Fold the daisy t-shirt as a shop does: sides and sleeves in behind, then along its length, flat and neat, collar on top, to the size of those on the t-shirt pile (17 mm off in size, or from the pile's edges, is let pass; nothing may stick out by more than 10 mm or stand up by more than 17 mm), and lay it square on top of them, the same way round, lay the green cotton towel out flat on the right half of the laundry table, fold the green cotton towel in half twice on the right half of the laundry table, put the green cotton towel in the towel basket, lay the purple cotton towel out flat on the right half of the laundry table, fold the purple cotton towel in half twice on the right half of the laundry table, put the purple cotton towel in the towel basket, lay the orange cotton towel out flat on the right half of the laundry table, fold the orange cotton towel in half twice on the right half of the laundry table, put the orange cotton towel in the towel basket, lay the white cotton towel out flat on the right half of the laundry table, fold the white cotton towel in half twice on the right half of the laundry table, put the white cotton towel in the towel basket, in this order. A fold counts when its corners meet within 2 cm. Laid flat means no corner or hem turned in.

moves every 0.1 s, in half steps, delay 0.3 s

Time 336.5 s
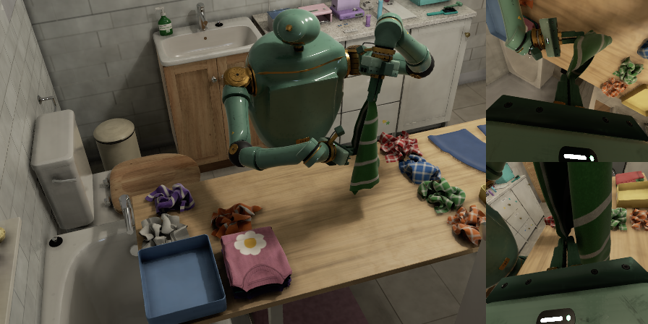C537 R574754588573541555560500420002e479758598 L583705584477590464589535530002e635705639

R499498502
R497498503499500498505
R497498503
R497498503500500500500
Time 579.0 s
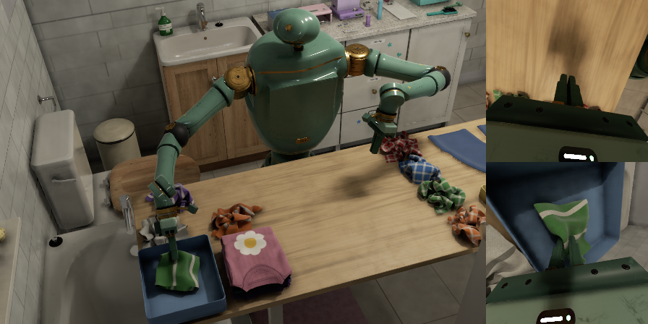C537 R424794515512580442516441421009e422749619 L596776611477596485475509596004e663736665

R502518501511500501500
R501512502507500502500
hold
R500502500
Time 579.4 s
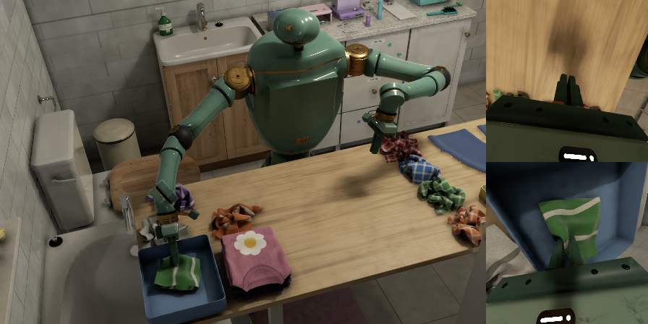C537 R424800516510586450517449416009e426750615 L596776611477596485475509596004e663736665

R500500500
hold
hold
hold
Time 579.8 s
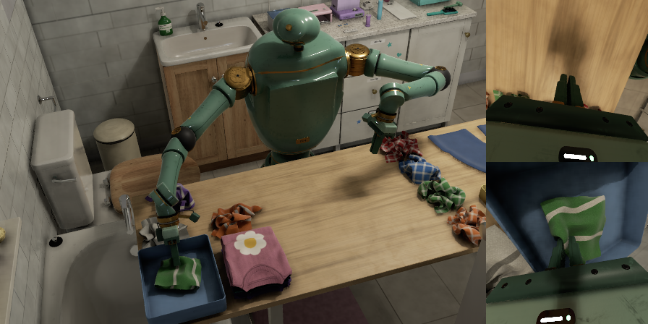C537 R424801516510587452517452414009e428750614 L596776611477596485475509596004e663736665

R497498503504500501500
R493498506509500502500
R490500509511500503500
R487498512513500503500
R489498511513500503500
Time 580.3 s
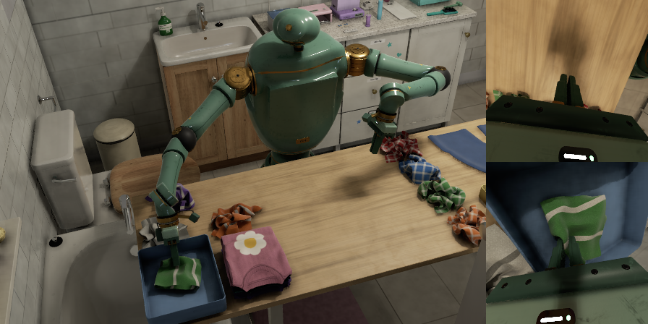C537 R423801516509588454517453413009e428750613 L596776611477596485475509596004e663736665

R496498507509500502500
hold
R499498502502500501500
hold
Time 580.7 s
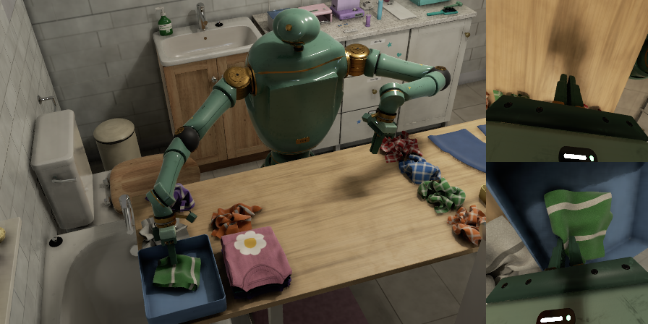C537 R421801518508592462518461410009e431748610 L596776611477596485475509596004e663736665

R500498500
hold
hold
R499496502500500500515
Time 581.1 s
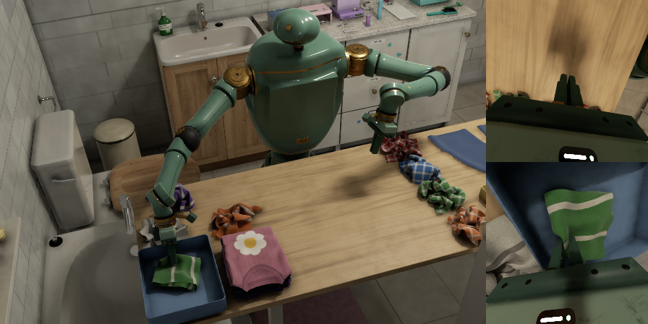C537 R421801518507593464518463409009e432747609 L596776611477596485475509596004e663736665

R499494502
R499492504
R499490504
R496484509
